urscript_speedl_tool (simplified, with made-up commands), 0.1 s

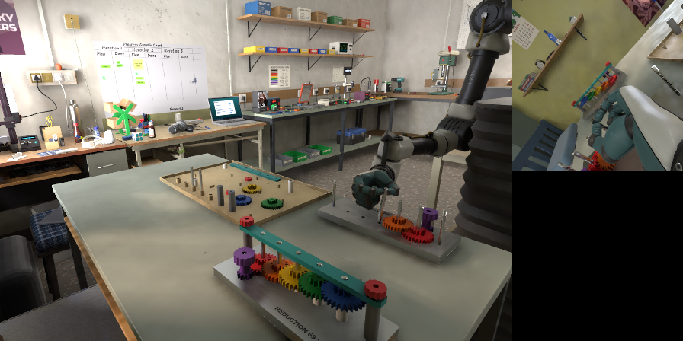R 267 251 602, 11 3 -99, -99 -1 -11, 0, tips 18 36 106, 20 53 108, 7 45 65, -10 42 57, -22 41 52. Base. Camera 1160, -1 30 95, 100 3 0

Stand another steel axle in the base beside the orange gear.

speedl(in_tool([-0.005, -0.002, -0.001, 0.00, 0.00, 0.00]), a=5)
rq_move(255)
set_thumb([0.000, 0.000, 0.000])
set_index([0.000, 0.000, 0.000])
set_middle([0.000, 0.000, 0.000])
set_ring([0.000, 0.000, 0.000])
set_little([0.000, 0.000, 0.000])
set_base([0.000, 0.000, 0.00])
